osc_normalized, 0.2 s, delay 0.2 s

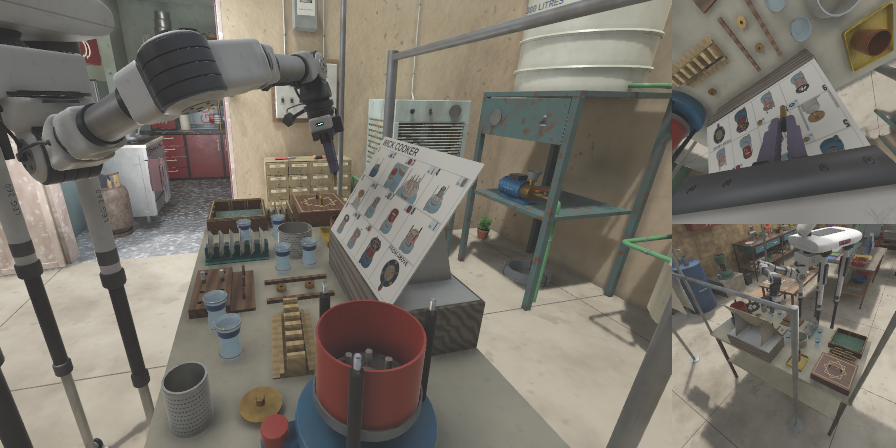R 708 269 315, 26 2 -97, -8 100 0, 9. Base. Camera 854 -536 471, -16 92 -35, 98 18 2

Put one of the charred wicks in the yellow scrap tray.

[-0.043, 0.291, -0.070, 0.007, 0.002, 0.013, 1.00, 0.000, 0.000, 0.000]
